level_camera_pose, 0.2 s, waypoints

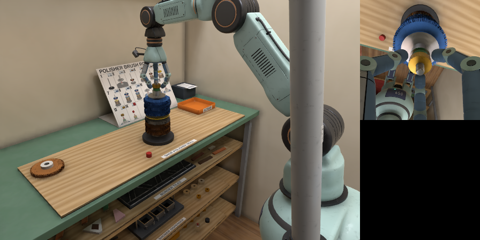R -95 281 1013, 1 100 0, 82 0 58, 40, tips 0 -28 146, 24 14 147, -24 14 146. Base. Camera 535, 0 40 92, 100 0 0
R476570503501600500582500558040t500500500i500500500m500500500 B500500500

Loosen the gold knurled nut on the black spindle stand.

R476570503501600500599499513040i499500500
